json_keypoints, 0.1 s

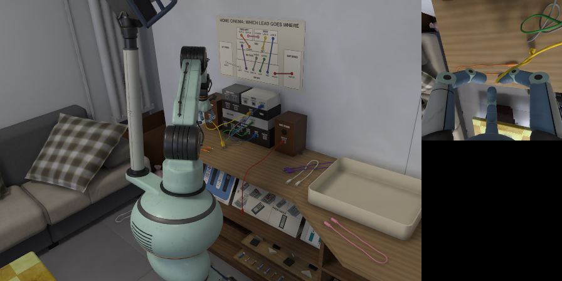R 473 428 145, 11 18 -98, -49 -84 -21, 23, tips 0 -19 133, 17 10 132, -17 10 133. Base. Camera -715 -866 923, 61 65 -45, 70 -71 -7
{"arm": {"points": [460.0, 406.3, 261.8, 483.4, 446.2, 149.0, 462.2, 409.9, 140.0], "thumb": [0.0, -18.7, 132.6], "index": [17.5, 10.4, 132.4], "middle": [-16.7, 9.9, 132.7]}, "base": [0.0, 0.0, 0.000]}

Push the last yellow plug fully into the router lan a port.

{"arm": {"points": [455.8, 413.8, 279.9, 478.7, 453.2, 166.9, 458.0, 417.6, 158.1], "thumb": [0.0, -18.8, 132.6], "index": [17.0, 10.0, 132.4], "middle": [-16.7, 9.9, 132.9]}}
